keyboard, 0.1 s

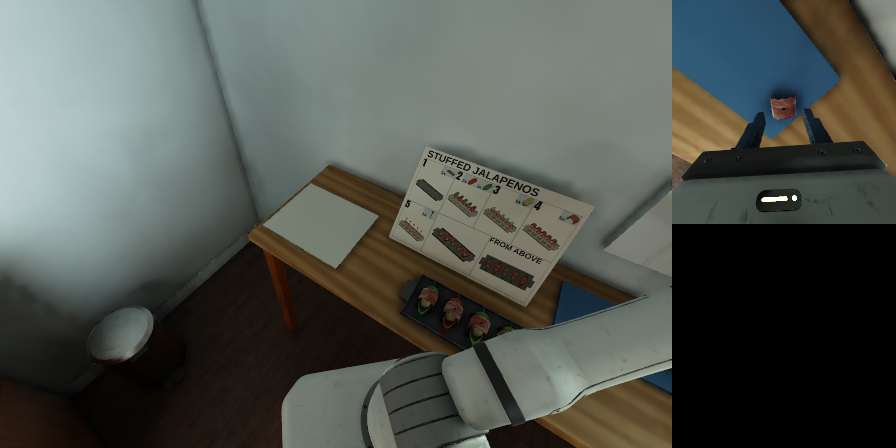R 791 677 219, -1 100 0, 97 0 25, 55. Base. Head -9 48. Camera 1568, 0 75 66, 100 0 0

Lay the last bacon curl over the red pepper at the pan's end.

-
